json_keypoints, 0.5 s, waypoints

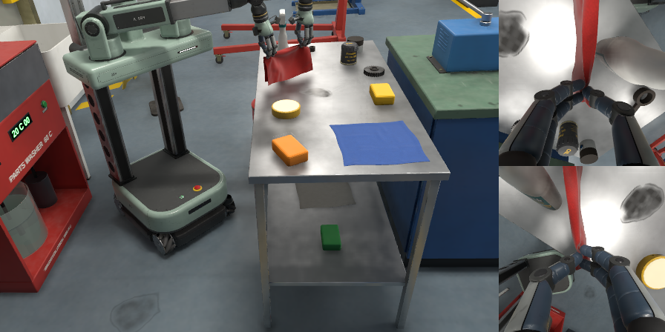R 473 336 947, 4 20 -98, 99 -14 1, 0, tips 0 -8 146, 12 5 148, -12 3 147. L 495 518 947, -9 3 -100, -99 14 10, 0, tips 0 9 146, 12 -4 147, -12 -4 148. Camera 1688 -819 1553, -63 52 -57, 67 74 -6
{"right": {"points": [467.5, 311.7, 1064.4, 462.6, 337.2, 946.8, 482.4, 334.4, 947.1], "thumb": [0.0, -7.6, 145.8], "index": [11.5, 5.1, 147.7], "middle": [-11.5, 2.6, 146.6]}, "left": {"points": [506.0, 514.4, 1066.7, 485.1, 519.5, 948.2, 504.8, 516.8, 946.3], "thumb": [0.0, 9.0, 146.4], "index": [11.5, -3.7, 147.1], "middle": [-11.5, -4.1, 147.7]}}

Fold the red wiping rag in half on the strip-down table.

{"right": {"points": [471.7, 306.1, 1051.0, 466.5, 336.0, 934.4, 486.3, 333.3, 934.6], "thumb": [0.0, 2.9, 141.3], "index": [11.5, -4.3, 143.6], "middle": [-11.5, -4.7, 143.3]}, "left": {"points": [512.2, 515.2, 1053.6, 487.2, 518.7, 935.8, 507.1, 515.9, 933.2], "thumb": [0.0, 1.9, 143.4], "index": [11.5, 1.4, 145.0], "middle": [-11.5, 2.1, 144.8]}}
